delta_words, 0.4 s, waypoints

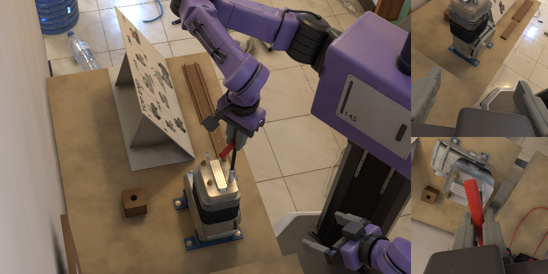R 121 1146 843, -1 100 0, 78 1 -62, 13. L 313 1227 664, -53 59 61, 75 0 66, 94. Base. Camera 1592, 4 80 60, 100 -5 0

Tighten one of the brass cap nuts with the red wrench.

R right 1 away 1 cw 9 close 3 L right 0 B500500500
